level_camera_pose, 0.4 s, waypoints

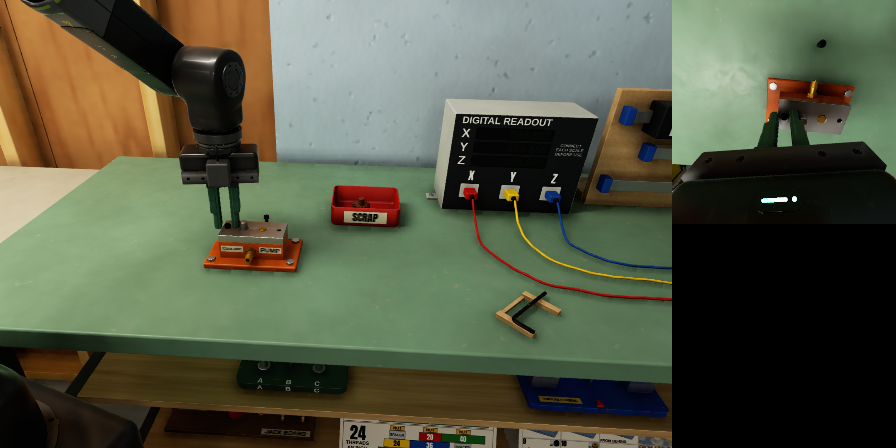R -170 347 625, -1 100 0, 99 1 13, 16. Camera 415, 1 49 87, 100 -2 0
R457587406499600500599501513016

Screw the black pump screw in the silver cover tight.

R458587406499600500599501513010
